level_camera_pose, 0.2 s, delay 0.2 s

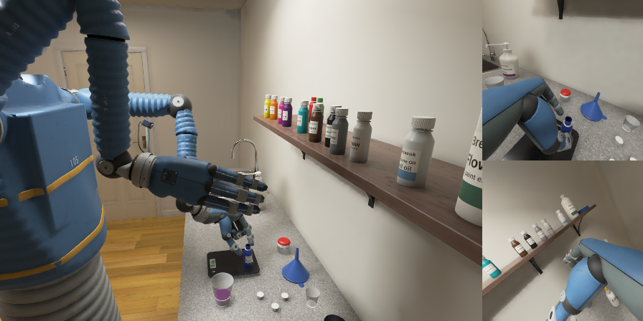R -15 267 671, 72 40 56, 64 -8 -76, 154, tips 26 -17 196, 37 167 199, 7 168 200, -22 168 194. L 17 670 962, 49 79 -36, -59 1 -81, 35, tips 26 -33 198, 27 -117 200, 11 -70 118, -18 -65 106. Camera 781, 0 29 96, 100 0 0
R496567418572540556564492424154t500500500i500500500m500500500r500500500 L504667490549579464441501419035t500500500i500500500m500500500r500500500

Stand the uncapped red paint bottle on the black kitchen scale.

R496567418572540556564491424154 L499641500550579464442500419034i500501499m500499501
